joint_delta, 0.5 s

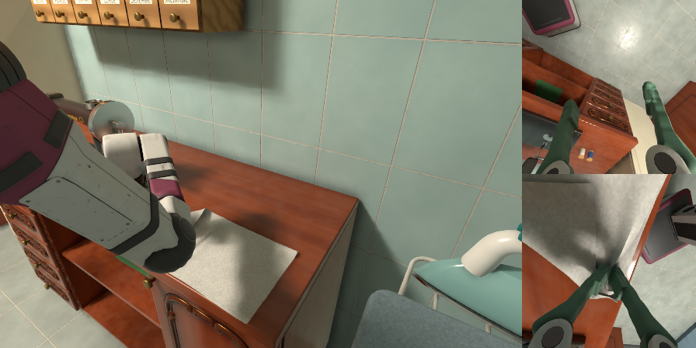R joints 4 31 109 -145 109 151, 334 -262 14, 1 4 -100, -66 75 3, 1. L joints 54 46 54 -144 115 169, 532 383 209, 0 0 -100, 0 100 0, 100. Torso joints 750. Camera -233 -418 465, 85 -20 -49, -23 -97 1

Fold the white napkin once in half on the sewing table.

R558612541646522588499
